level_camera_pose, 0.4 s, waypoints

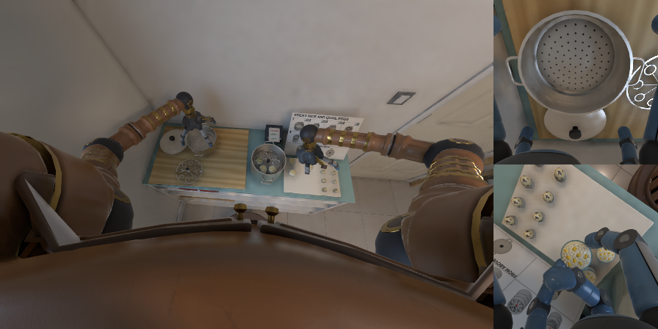R 361 876 367, 31 94 -15, -90 34 28, 96, tips 0 -141 158, 30 1 180, 0 -26 113, -31 0 180. L -309 907 612, 0 100 -1, 67 0 -74, 195, tips 0 124 169, 123 0 170, 0 -124 170, -124 0 170. Base. Camera 1050, 0 92 39, 100 0 0
R590719342531594485410534528096t500500500i500500500m500500500r500500500 L423727403500600499567500426195t500500500i500500500m500500500r500500500 B500500500

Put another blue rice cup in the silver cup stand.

R572706346532594490407534513095i490500495r510500496 L423727403500600500566500425195
